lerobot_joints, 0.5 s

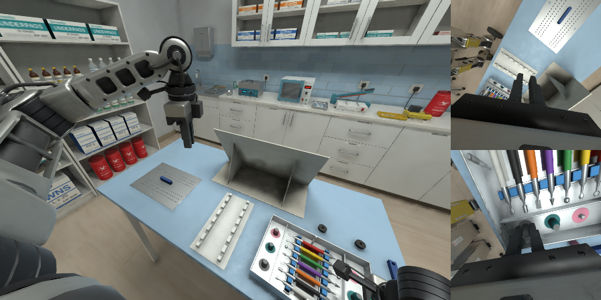R joints 78 54 -113 124 -116 68 -7, 314 -199 22, 0 0 -100, 99 -10 0, 17. L joints 101 63 -78 106 -78 109 -24, 401 300 320, 0 0 -100, 94 34 0, 14. Torso joints 483. Base. Camera 119 40 536, 74 38 -55, 46 -89 0
{"right_j1.pos": 77.9, "right_j2.pos": 53.5, "right_j3.pos": -113.4, "right_j4.pos": 123.6, "right_j5.pos": -116.1, "right_j6.pos": 67.5, "right_j7.pos": -7.3, "right_grip.pos": 15, "left_j1.pos": 101.1, "left_j2.pos": 63.2, "left_j3.pos": -78.2, "left_j4.pos": 106.1, "left_j5.pos": -78.5, "left_j6.pos": 109.5, "left_j7.pos": -24.4, "left_grip.pos": 12, "t1.pos": 483.0, "forward.pos": 0.0, "left.pos": 0.0, "turn_left.pos": 0.0}

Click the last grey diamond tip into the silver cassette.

{"right_j1.pos": 77.9, "right_j2.pos": 53.5, "right_j3.pos": -113.3, "right_j4.pos": 123.5, "right_j5.pos": -116.1, "right_j6.pos": 67.5, "right_j7.pos": -7.3, "right_grip.pos": 29, "left_j1.pos": 101.1, "left_j2.pos": 63.2, "left_j3.pos": -78.2, "left_j4.pos": 106.1, "left_j5.pos": -78.5, "left_j6.pos": 109.4, "left_j7.pos": -24.4, "left_grip.pos": 12, "t1.pos": 483.1, "forward.pos": 0.0, "left.pos": 0.0, "turn_left.pos": 0.0}
